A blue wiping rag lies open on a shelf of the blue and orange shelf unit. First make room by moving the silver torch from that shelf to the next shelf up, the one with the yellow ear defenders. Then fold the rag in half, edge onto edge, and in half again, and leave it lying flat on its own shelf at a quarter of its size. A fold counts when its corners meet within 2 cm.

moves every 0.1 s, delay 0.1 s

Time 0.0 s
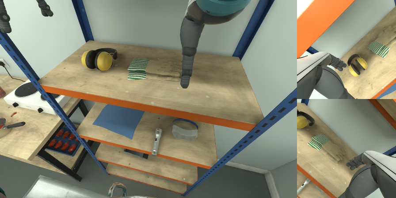C547 R520539312500600500523500597096t515488623i521606624m504606625e587498276 L429526339500600500477500403096t515512623i521394624m504394625e378506266

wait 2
R499502500499501502500
R497506499497502505500
R495510498495503509500
R493513496493505513500
R492515495491507516500
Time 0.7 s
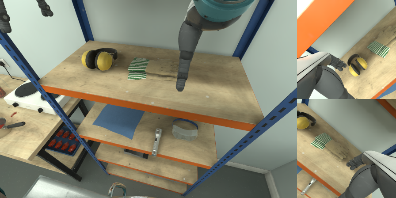C547 R518542311490599495526508596096t515488623i521606624m504606625e588500277 L429526339500600500477500403096t515512623i521394624m504394625e378506266

R490517494488508519500
R488519492485511522500
R487520491483514524500
R486519490480516526500
R486517488476519527500
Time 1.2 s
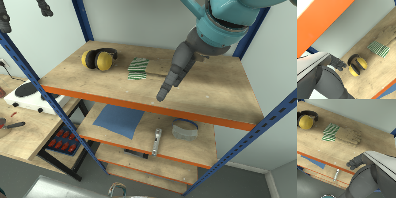C547 R510551306451584477535543583096t515488623i521606624m504606625e594512281 L429526339500600500477500403096t515512623i521394624m504394625e378506266

R487515488472522528500
R488513489469524528500e518545498
R490511490465526528500e519548494
R492508491460529527500e518550490
R496507494456530526500e518550485
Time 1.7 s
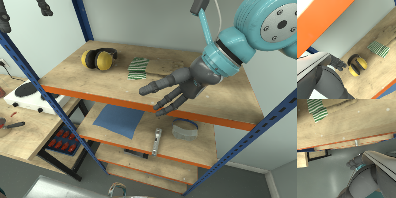C547 R502556300408531475524593528096t515488623i521606624m504606625e604534280 L429525339500600500477500403096t515512623i521394624m504394625e378506266

R500508497453530525500e517549480
R504509500449530523500e517548475
R508510502445530522500e515546470
R512513504442529521500e514543466
R516517505440527520500e513539462
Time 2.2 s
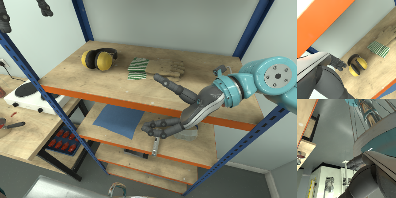C547 R504560302406488532468567433096t515488623i521606624m504606625e614564265 L429526339500600500477500403096t515512623i521394624m504394625e378506266

R519522505439525520500e511536459
R522525504438524520500e510531456
R524529503437523520500e509525455
R524532501438521520500e508519455
R525535498440520521500e507514455
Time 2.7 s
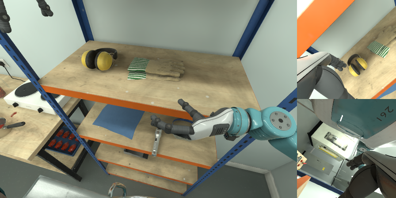C547 R517575306430522568430461440096t515488623i521606624m504606625e620579242 L429525339500600500477500403096t515512623i521394624m504394625e378506266

R525537495441519521500e506510455
R525539492443519521500e505505458
R524539489446519521500e505500460
R523538487449519520500e505496463
R522537485452518519500e504494467
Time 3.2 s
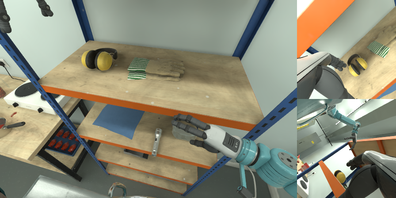C547 R530597301435560546451420534096t515488623i521606624m504606625e623581220 L429526339500600500477500403096t515512623i521394624m504394625e378506266

R521536483456518518500
R520534481460518517500
R518531480463517515500
R516528480467516513500
R514526481471515511500
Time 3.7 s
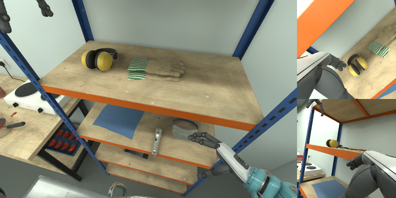C547 R540613291427564523487454588096t515488623i521606624m504606625e625577209 L429526339500600500477500403096t515512623i521394624m504394625e378506266

R513523482474514509500e503489489
R511519484478512508500e504489492
R509515486483510506500e503491494
R507512488487508504500e502493495
R505509491490506503500
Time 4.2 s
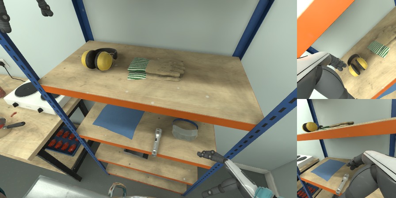C547 R545623282422560514513494599096t515488623i521606624m504606625e627571202 L429525339500600500477500403096t515512623i521394624m504394625e378506266

R503505495494504502500
R501502498
R500500499499500500500
R500500500
R500500500500500500500
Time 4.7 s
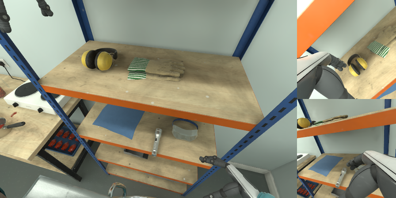C547 R546625280421560513518502598096t515488623i521606624m504606625e627570201 L429525339500600500477500403096t515512623i521394624m504394625e378506266

hold
R500500500
L498500499
L497501498500499498500
L495502497500499497500e496506496
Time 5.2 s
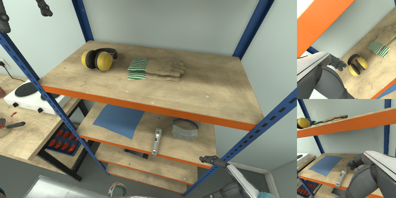C547 R546625280421560513518502598096t515488623i521606624m504606625e627570201 L429525338500600500477500403096t515512623i521394624m504394625e378506266

L493503496500499497500e495507494
L492504495500499496500e493511494
L493506495499499495500e492514494
L494507495499499494500e492517495
L495508494499500493500e492519495
